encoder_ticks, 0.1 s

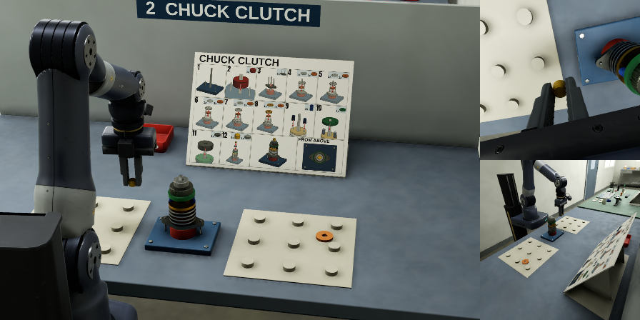R joints 8 20 97 0 62 -7, 439 -52 137, 0 0 -100, -1 -100 0, 17. Torso joints 491. Base. Camera -1091 -385 1012, 88 5 -47, 6 -100 0
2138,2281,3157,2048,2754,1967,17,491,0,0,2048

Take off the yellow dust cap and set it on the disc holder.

2091,2328,3186,2054,2677,2139,8,491,0,0,2048
